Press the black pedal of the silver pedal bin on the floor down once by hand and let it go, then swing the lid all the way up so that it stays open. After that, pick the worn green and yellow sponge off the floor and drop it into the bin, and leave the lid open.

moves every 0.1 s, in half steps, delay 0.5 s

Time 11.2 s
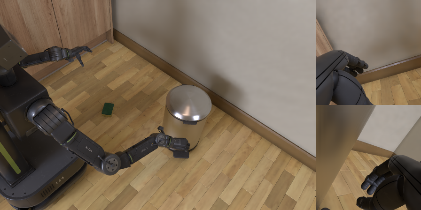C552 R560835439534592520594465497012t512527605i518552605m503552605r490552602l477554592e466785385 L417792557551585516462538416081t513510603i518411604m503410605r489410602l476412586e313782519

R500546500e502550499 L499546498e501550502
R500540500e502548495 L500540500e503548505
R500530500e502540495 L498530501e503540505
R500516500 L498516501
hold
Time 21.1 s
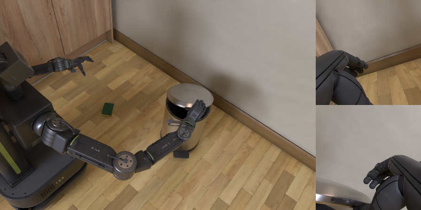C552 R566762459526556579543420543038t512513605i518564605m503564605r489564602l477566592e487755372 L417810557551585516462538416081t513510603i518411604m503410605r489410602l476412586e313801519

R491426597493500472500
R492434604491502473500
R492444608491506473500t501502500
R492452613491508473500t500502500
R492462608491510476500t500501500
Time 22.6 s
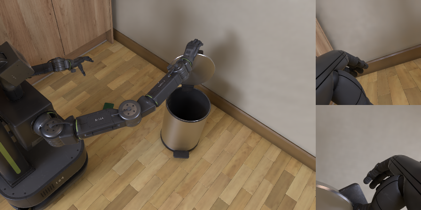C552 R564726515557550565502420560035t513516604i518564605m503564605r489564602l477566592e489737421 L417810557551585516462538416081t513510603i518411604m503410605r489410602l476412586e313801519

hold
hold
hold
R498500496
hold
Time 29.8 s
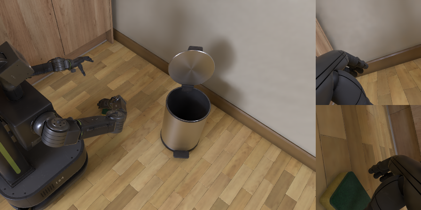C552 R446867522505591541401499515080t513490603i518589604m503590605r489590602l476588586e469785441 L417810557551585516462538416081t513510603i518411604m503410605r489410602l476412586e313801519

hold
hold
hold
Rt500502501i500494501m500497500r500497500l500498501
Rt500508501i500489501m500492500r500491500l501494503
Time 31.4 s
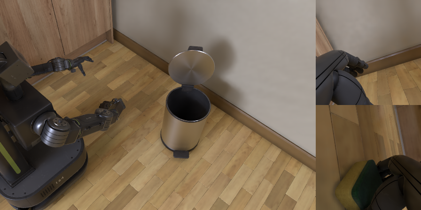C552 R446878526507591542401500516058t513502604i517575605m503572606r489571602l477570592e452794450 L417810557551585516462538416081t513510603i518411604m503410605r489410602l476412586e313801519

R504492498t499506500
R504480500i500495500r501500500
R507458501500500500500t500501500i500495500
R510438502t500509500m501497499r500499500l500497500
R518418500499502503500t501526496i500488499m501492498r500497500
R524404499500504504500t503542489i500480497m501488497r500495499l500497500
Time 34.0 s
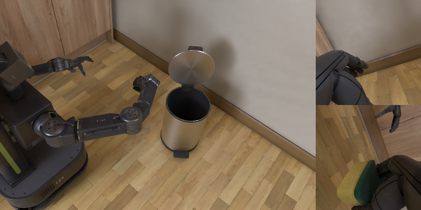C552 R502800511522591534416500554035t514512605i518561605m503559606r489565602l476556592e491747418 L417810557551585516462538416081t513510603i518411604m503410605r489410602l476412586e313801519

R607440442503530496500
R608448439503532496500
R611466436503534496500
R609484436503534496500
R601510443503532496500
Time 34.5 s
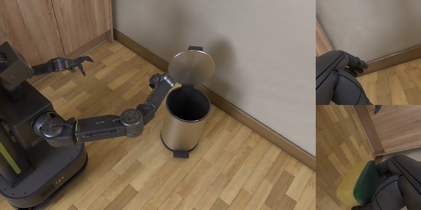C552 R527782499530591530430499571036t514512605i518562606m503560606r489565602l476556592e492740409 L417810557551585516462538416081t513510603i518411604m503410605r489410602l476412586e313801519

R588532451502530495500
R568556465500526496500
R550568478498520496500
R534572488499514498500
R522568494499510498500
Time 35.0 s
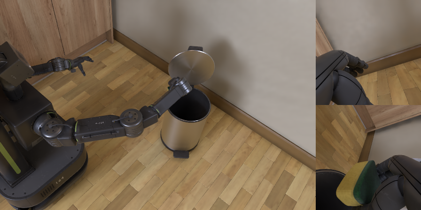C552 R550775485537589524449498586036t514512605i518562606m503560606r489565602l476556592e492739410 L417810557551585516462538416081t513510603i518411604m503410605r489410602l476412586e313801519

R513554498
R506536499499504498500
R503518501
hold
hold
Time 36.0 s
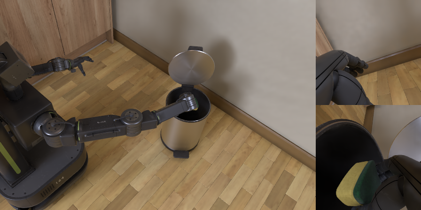C552 R563794480543589518463499593036t514512605i518562606m503560606r489565602l476556592e491749417 L417810557551585516462538416081t513510603i518411604m503410605r489410602l476412586e313801519

Rt499508499
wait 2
Rm501497499r500501501
R497496499t499501501i500504501m500504500r500506502l499506501
R497494499t498488501i500517501m500519501r500514501l499519499
R499492498t499480498i500522499m500524500r500522500l500527495
Rt499482497i500519498m501523498r500518499l501525492
R497492499t500486496i500516495m501515497r500511499l501514494
R498486496t500494498i500507498m500507498
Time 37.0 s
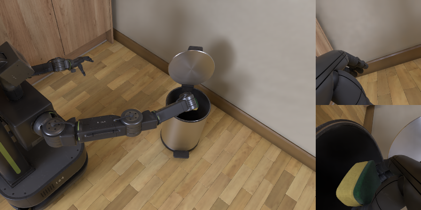C552 R563794480543589518463499593037t514511605i518562606m503560606r489565602l476556592e491749416 L417810557551585516462538416081t513510603i518411604m503410605r489410602l476412586e313801519

R497474490t500499500i500502500l500501499
R499454480t500502501i500498501
R500434471m500499500
R500414462
R498402454501500502500
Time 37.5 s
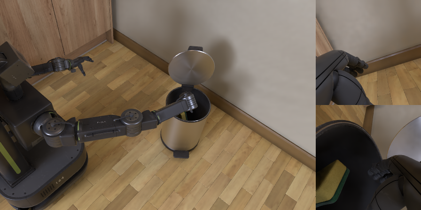C552 R563793480543589518463499593080t513489603i518588605m504588606r489588603l476587586e491749416 L417810557551585516462538416081t513510603i518411604m503410605r489410602l476412586e313801519

R497398448503500501500e498446454
R498400441503502501500e498450454
R498410441
R498422445
R496442460
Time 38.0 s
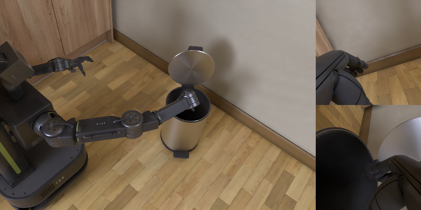C552 R563783476543589518463499593080t512489603i518589604m503590605r489589603l476588585e492743410 L417810557551585516462538416081t513510603i518411604m503410605r489410602l476412586e313801519

R497460470
R498478486
R498490492
hold
hold
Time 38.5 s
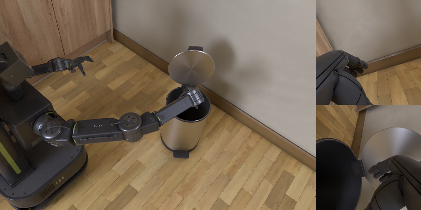C552 R563761463543589519464497593080t512489603i518589604m503590605r489589603l476588585e491733399 L417810557551585516462538416081t513510603i518411604m503410605r489410602l476412586e313801519

hold
hold
hold
hold
hold
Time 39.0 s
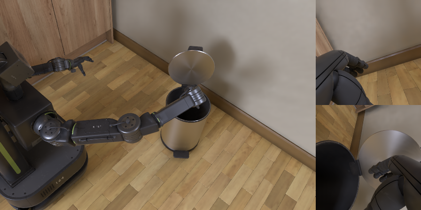C552 R563757460542589519464498593080t512489603i518589604m503590605r489589603l476588585e491732398 L417810557551585516462538416081t513510603i518411604m503410605r489410602l476412586e313801519

hold
hold
hold
hold
hold
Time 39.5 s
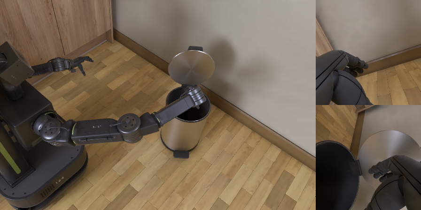C552 R563757460542589519464498593080t512489603i518589604m503590605r489589603l476588585e491732398 L417810557551585516462538416081t513510603i518411604m503410605r489410602l476412586e313801519

hold
hold
hold
hold
hold
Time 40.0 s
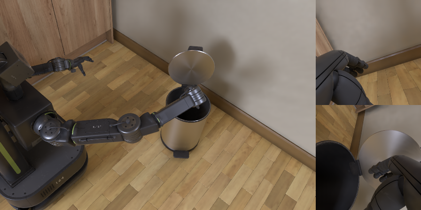C552 R563757460542589519464498593080t512489603i518589604m503590605r489589603l476588585e491732398 L417810557551585516462538416081t513510603i518411604m503410605r489410602l476412586e313801519

done
